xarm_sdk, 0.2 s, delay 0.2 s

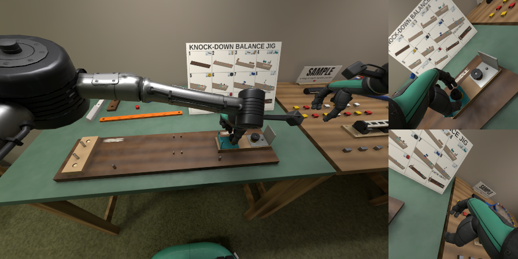R 474 -469 144, 0 0 -100, 98 -21 0, 46, tips 15 16 124, 24 78 126, 7 77 125, -10 40 66, -21 39 59. L 450 -175 73, 1 -1 -100, -98 22 -1, 35, tips 15 -21 124, 23 -72 125, 6 -72 125, -10 -40 66, -21 -40 59. Base. Head -5 38. Camera 147 -8 432, 69 -7 -72, -9 -100 1
right.set_servo_cartesian([473.5, -469.0, 144.2, -180.0, 0.3, 78.1])
right.set_gripper_position(410)
right.move_thumb(14.6, 16.2, 124.4)
right.move_index(23.6, 77.6, 125.5)
right.move_middle(6.6, 77.3, 125.2)
right.move_ring(-9.7, 40.1, 66.0)
right.move_little(-21.2, 38.9, 59.4)
left.set_servo_cartesian([450.1, -174.9, 73.0, -179.5, -0.3, -102.7])
left.set_gripper_position(312)
left.move_thumb(15.2, -21.4, 124.2)
left.move_index(23.5, -71.6, 125.3)
left.move_middle(6.0, -71.9, 125.4)
left.move_ring(-10.0, -40.4, 66.1)
left.move_little(-21.4, -39.6, 59.5)
base.move(0.0, 0.0, 0.0)
head.move(-5.1, 37.9)

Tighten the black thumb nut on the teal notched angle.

right.set_servo_cartesian([473.6, -468.9, 144.7, -180.0, 0.3, 78.2])
right.set_gripper_position(412)
right.move_thumb(14.8, 16.6, 124.4)
right.move_index(23.6, 77.5, 125.5)
right.move_middle(6.6, 77.0, 125.2)
right.move_ring(-9.8, 40.1, 65.8)
right.move_little(-21.2, 38.9, 59.1)
left.set_servo_cartesian([450.0, -174.6, 72.8, -179.8, 0.0, -76.2])
left.set_gripper_position(313)
left.move_thumb(15.3, -20.7, 124.3)
left.move_index(23.5, -71.7, 125.3)
left.move_middle(6.0, -72.0, 125.5)
left.move_ring(-10.0, -40.6, 65.7)
left.move_little(-21.3, -39.6, 59.5)
